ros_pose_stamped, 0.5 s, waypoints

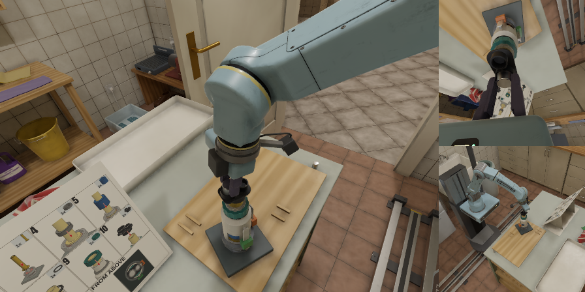R 570 110 265, 6 13 -99, -91 42 0, 24. Camera 411 306 603, 50 -54 -68, -79 -61 -9
pose: {position: {x: 0.5700, y: 0.1102, z: 0.2650}, orientation: {x: -0.536, y: 0.841, z: 0.036, w: 0.060}}
gripper: {position: 0.0237}

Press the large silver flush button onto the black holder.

pose: {position: {x: 0.5709, y: 0.1105, z: 0.2610}, orientation: {x: -0.536, y: 0.841, z: 0.036, w: 0.060}}
gripper: {position: 0.0003}
